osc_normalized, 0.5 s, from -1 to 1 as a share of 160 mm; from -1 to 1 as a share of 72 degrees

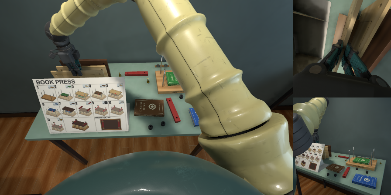R 809 208 187, 0 0 -100, 97 -23 0, 9. Head -14 52. Camera 125 -18 722, 60 -15 -79, -25 -97 0

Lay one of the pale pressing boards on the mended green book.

[-0.018, -0.091, 0.535, 0.000, 0.000, 0.000, 1.00, 0.000, 0.000]
